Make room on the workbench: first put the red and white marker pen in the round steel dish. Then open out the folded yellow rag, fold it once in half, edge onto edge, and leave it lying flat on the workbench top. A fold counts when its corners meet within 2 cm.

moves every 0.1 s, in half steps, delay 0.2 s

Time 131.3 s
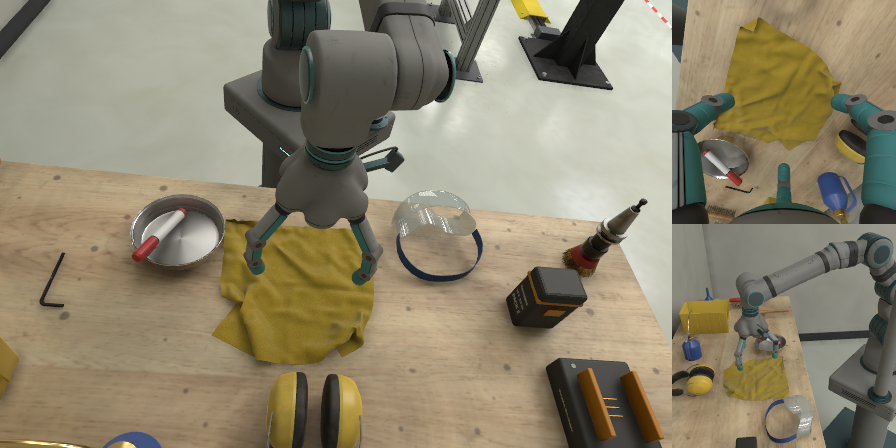C551 R512629344500600498500498400138t500418679i566538679m432539679e505536449

Rt500508500i490494500m510494500
R500500500t500508500i490494500m510494500
Rt500508500i490494500m510494500
Rt500508500i496498500m510494500
Rt500508500i495498500m504498500
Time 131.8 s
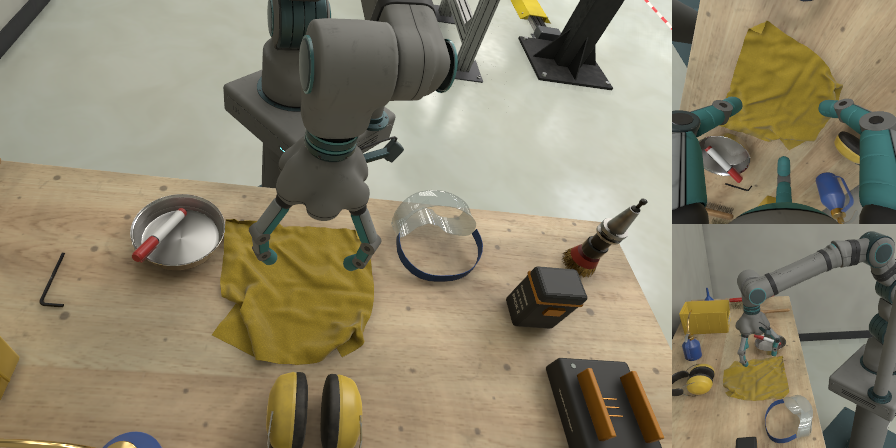C551 R512629344500600498500498400108t500430679i551529679m446531679e505535450

Rt500511500i497498500m505498500
Rt500512500
Rt500504500i493496499m509495499
Rt500511498i482490496m518489496
Rt500509500i494497500m506496500
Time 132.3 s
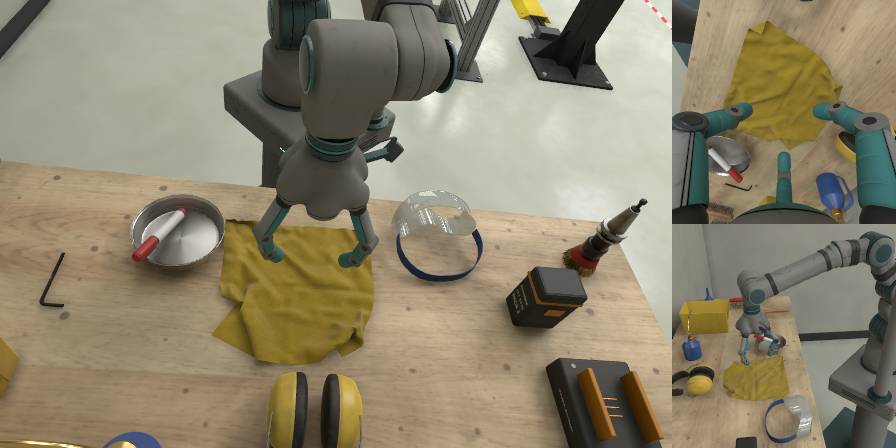C551 R512629344500600499500499400091t500443679i547527679m453528679e505535450

R502502502500496500500t500512500i491495501m509495501
R504504506500492500500t500510501i493496502m507496502
R507508509500490500500t500511501i491495501m509495501
R507512511500486500500t500512500i489494500m511494500
R509516515500480500500t500512500i489494500m511494500
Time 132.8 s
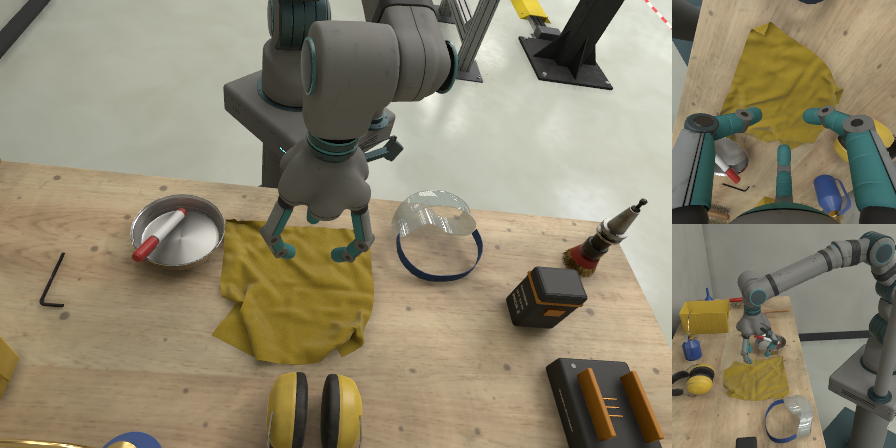C551 R513630345500600499505499400057t500458679i532518679m468518679e505535450

R512518519502478500500t500513500i495497500m505497500
R514518519502476500500t500507500i495497500m505497500
R514520519502476500500t500506500i497498500
R514520519500476500500t500504498i494496497m506496497
R512520519500476500500t500509496i488493494m512493494
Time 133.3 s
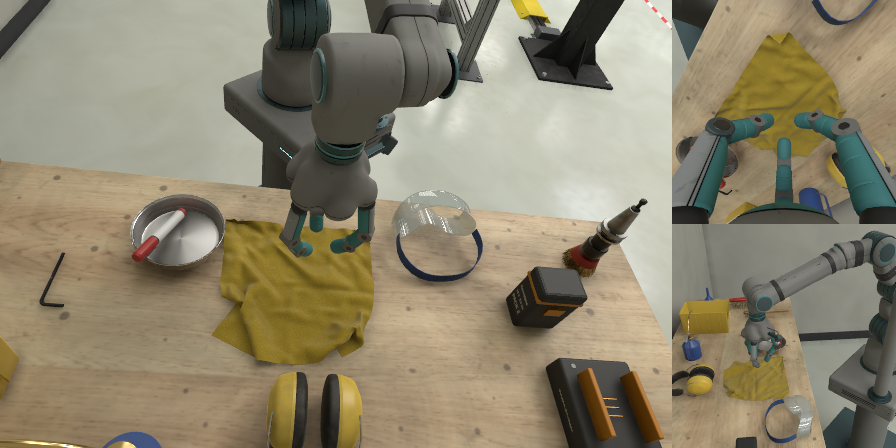C551 R516636350500600500526500403032t500474679i522513679m478513679e505535453

R512520519502476500500t500501500i499500500m500499500
R514518519502476500500i503502502m497502502
R514518521500476498500
R514520519500476498500
R512522519502476500500
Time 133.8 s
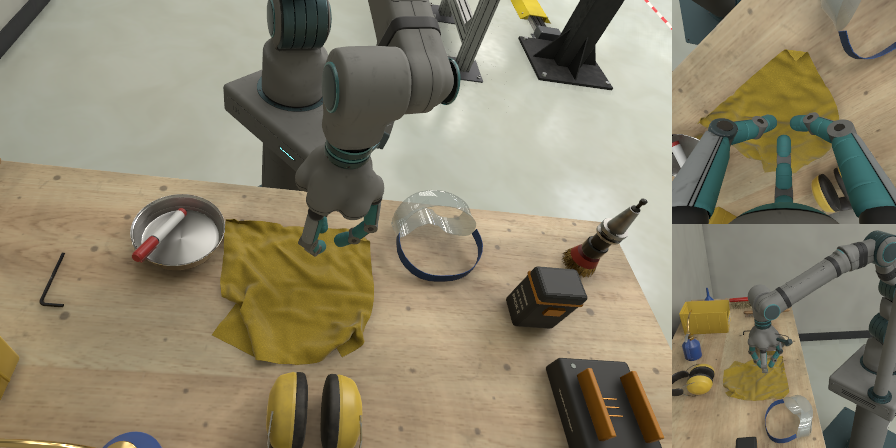C551 R519641355500600500547500412026t500477679i519511678m480511678e506534455

R512520519502476500500
R514518519500476500500
R514520519500476500500
R514520519502476500500
R512520519502476500500
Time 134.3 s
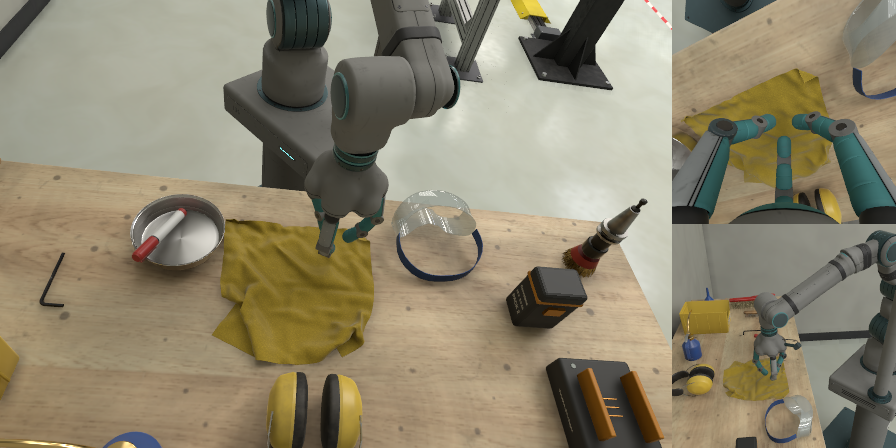C551 R523647361500600501566501425028t500476679i520512679m480512679e506534457

R511518517500476500500
R509516515500478500500
R507520513502484500500
R507524509502492500500
R504524506
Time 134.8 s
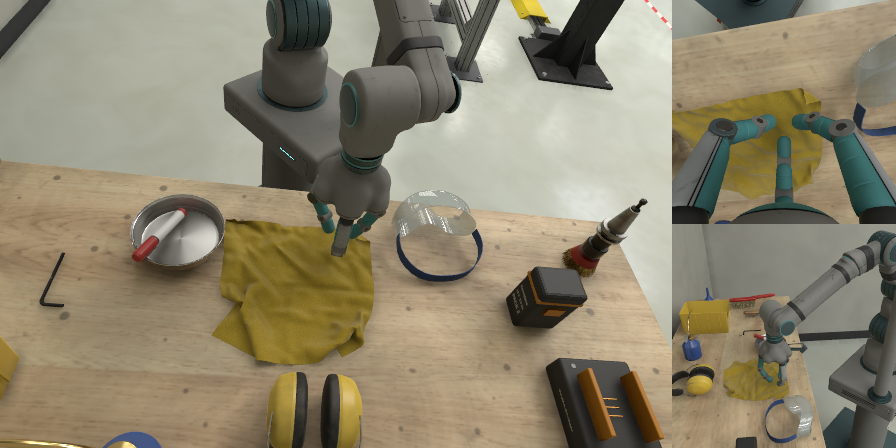C551 R526652365500600502580502440028t500476679i520512679m480512679e507535458

R500518502
R500510500
hold
R500500500
hold
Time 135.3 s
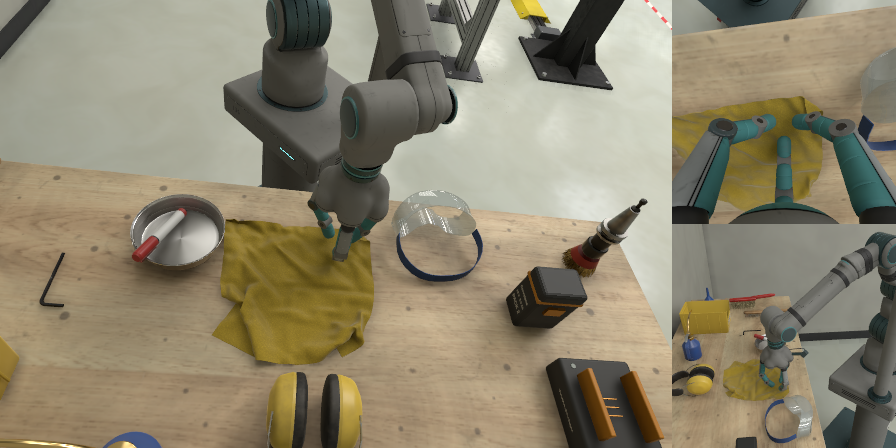C551 R526656366500600503581502441028t500476679i520512679m480512679e508535457

hold
R500504500
R500506500498498498500
R500508500
R500508500500500500500
R500508500
R500508500
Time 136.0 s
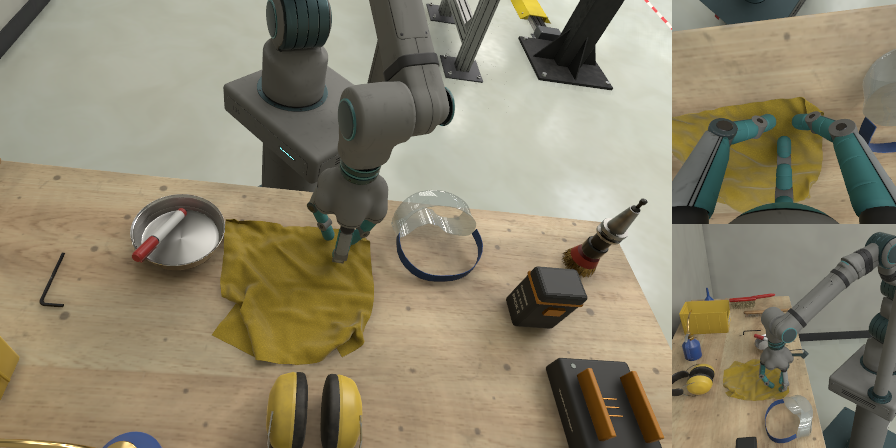C551 R526658366500600502581501442028t500476679i520512679m480512679e508536456

R500508500
R498510502
R500500502
hold
R500500500m498501501
hold
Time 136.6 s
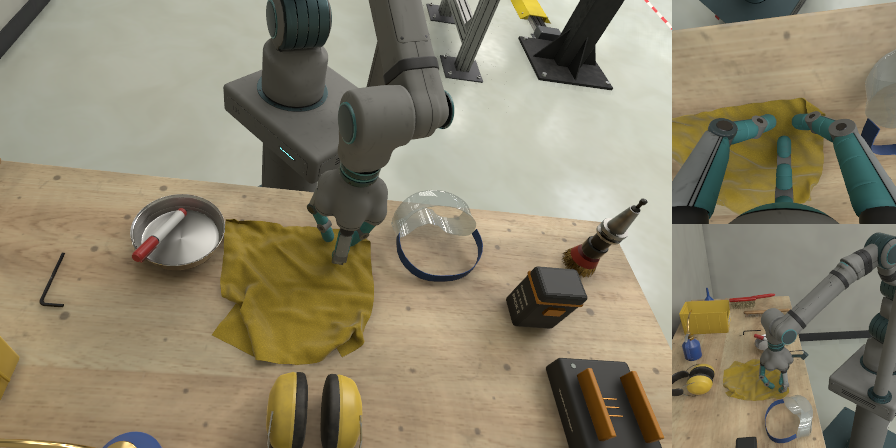C551 R526659366500600502581501442027t500477679i520512679m480512679e508536456

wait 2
R498502504t500497500i502501500m496502501
R499504512
R499504516t500495500i504502500m493504501
R501506518m493503501
R501506518t500495500i505503500m492504500
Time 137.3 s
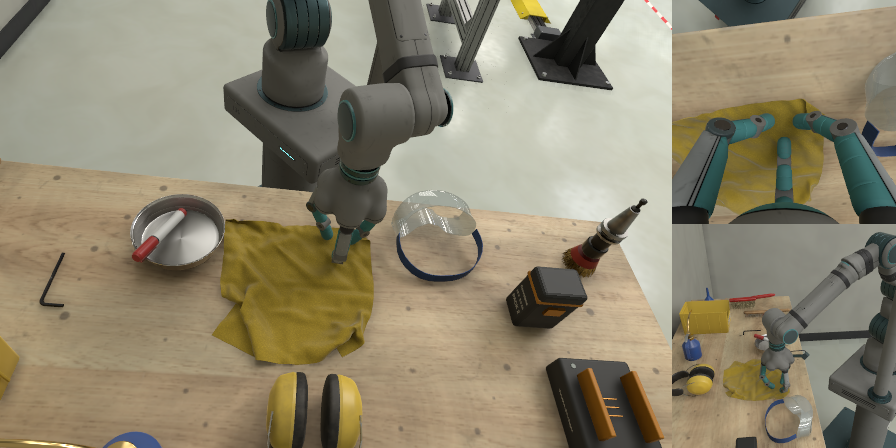C551 R526659367500600501581501442033t500473679i522513679m477514679e507535458

R500504520t500497500m493503500
R500504520t500495500i505503500m493504500
R499504518m494503501
R499504518t500493500i505503500m494504501
R499504518t500494500
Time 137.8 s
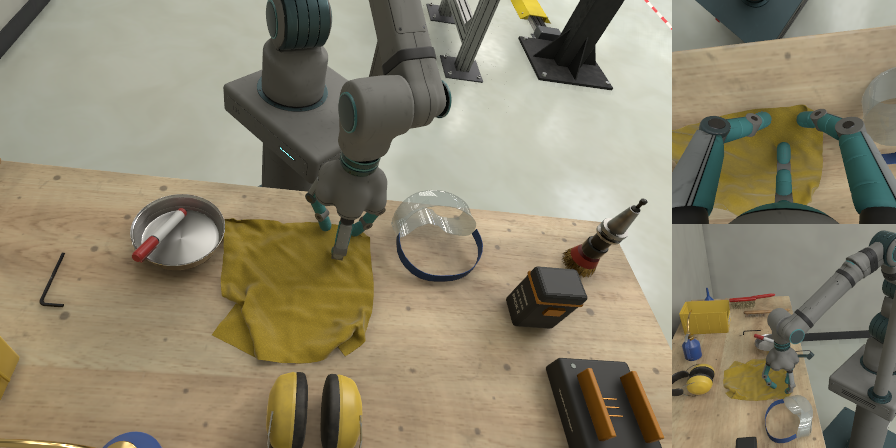C551 R527659372500600501581501442048t500468678i528516678m468518678e506534461

R501504518t500491500i505503500m494504501
R501504518t500496500i503502500
R500506520t500497500i504502500m496503500
R500506520
R500504520t500497500i504502500m497502500
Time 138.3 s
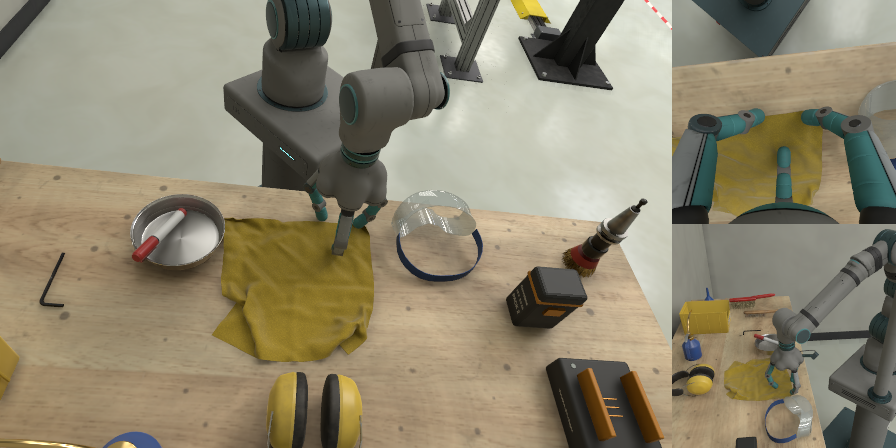C551 R527659376500600501581500442064t500459679i534520679m460523679e505534465

R499504518m499501500
R499504518t500496500i505503500m497501500
R500504520m499500500
R502504520t500495500i505503500m497501500
R501504518m498500501
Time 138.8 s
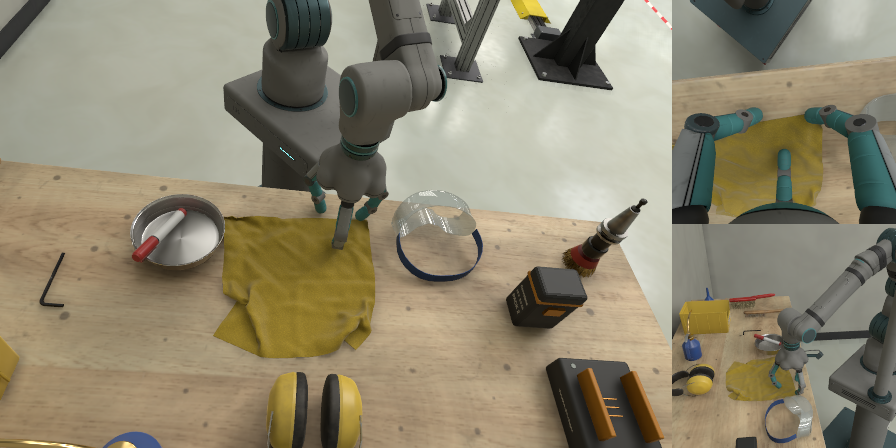C551 R527659380500600501581500442074t500455679i539522678m456526678e504533468

R499504518t500495500i505503500m497502501
R499504518m498501501
R500504520t500495500i505503500m497502500
R500504520t500497500m498501500
R499504516i502501500
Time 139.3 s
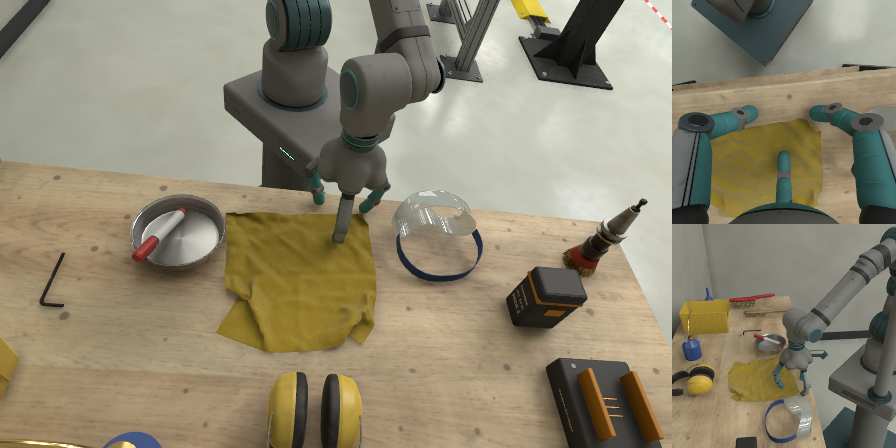C551 R527659384500600501581500442086t500449679i545526678m452528679e502532472

Rm501499501
hold
Rm503498501
Rm504498500
hold
Rm504498500
R500498500500500500500m504498500
R500488500502500500500
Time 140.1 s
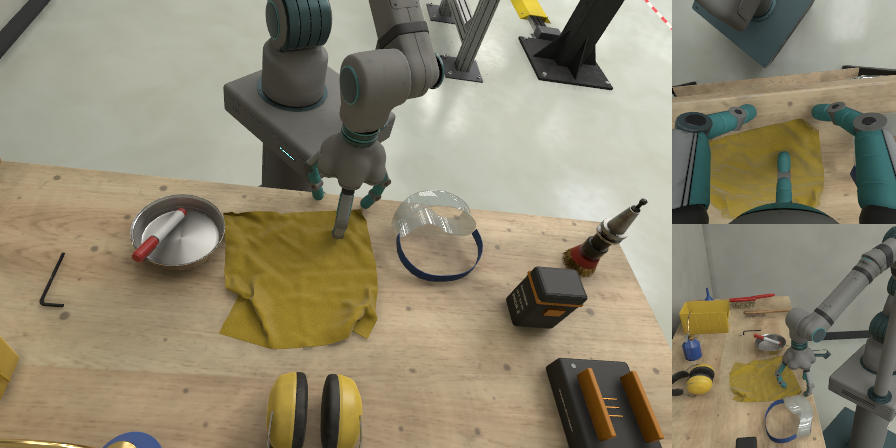C551 R527659386500600501581500442089t500447679i547527678m452528679e501532473

R500474500m502499500
R498454494m499500500
R496436480502502500500t500505500i495497500m505497500
R490438453502506500500t500511500i490494500m511494500
R482452429502508500500t500511500
